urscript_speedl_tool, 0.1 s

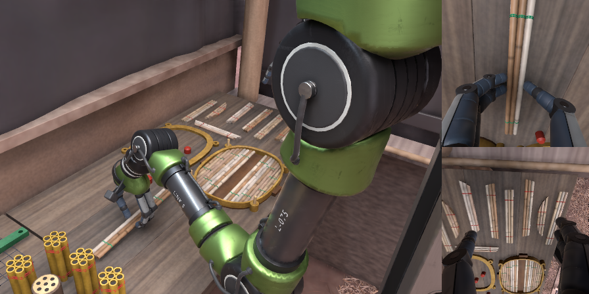R 250 513 1254, 0 100 0, 90 0 -43, 126, tips 0 -75 146, 12 74 147, -12 74 147. L -174 652 717, 0 100 0, -87 0 50, 26, tips 0 22 145, 12 -22 146, -12 -21 147. Base. Camera 675, 3 53 85, 100 -5 0

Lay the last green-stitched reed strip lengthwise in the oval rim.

speedl(in_tool([0.000, 0.000, 0.000, 0.00, 0.00, 0.00]), a=5) # right
rq_move(0) # right
set_thumb([0.000, 0.000, 0.000]) # right
set_index([0.000, 0.000, 0.000]) # right
set_middle([0.000, 0.000, 0.000]) # right
speedl(in_tool([-0.009, -0.053, -0.014, 0.00, 0.00, 0.00]), a=5) # left
rq_move(231) # left
set_thumb([0.000, 0.000, 0.000]) # left
set_index([0.000, 0.000, 0.000]) # left
set_middle([0.000, 0.000, 0.000]) # left
set_base([0.000, 0.000, 0.00])
